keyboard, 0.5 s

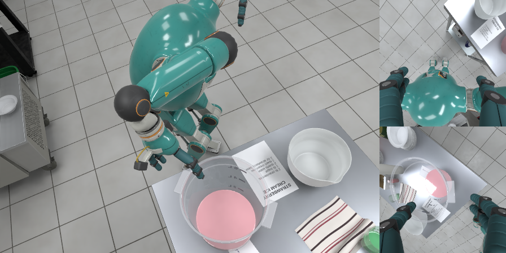R -110 661 306, 24 96 -16, -86 28 43, 105, tips 0 -62 146, 12 61 146, -12 61 146. L 109 572 797, 0 100 0, -38 0 -93, 126, tips 0 75 145, 12 -74 147, -12 -74 147. Camera 990, -10 84 54, 99 12 0

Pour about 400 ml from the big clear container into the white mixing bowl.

R> d3 f7 s2 i1 q3 l3
